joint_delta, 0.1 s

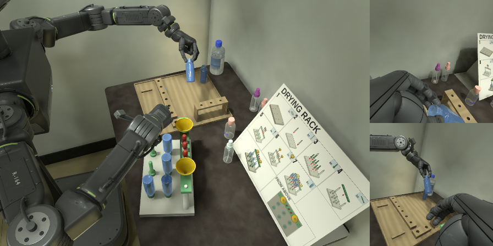R joints 84 77 -84 125 112 -38 8, 429 -153 217, -16 51 -85, 79 58 20, 46, tips 12 10 105, 20 68 106, 5 69 105, -8 34 55, -18 33 50. L joints 68 47 -61 88 88 -50 50, 619 131 205, -9 -73 -67, -99 2 11, 12, tips 13 -25 104, 20 -49 105, 6 -52 105, -8 -36 49, -18 -34 44. Torso joints 642. Base. Camera 383 -762 875, 15 65 -75, 97 -24 -1

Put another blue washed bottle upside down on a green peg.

R501454480500422580668501t500499500i500500500r500499499l500500500 L430530546526587562484488t501493498i499504499m499502499r500500500l500500500 B500500500
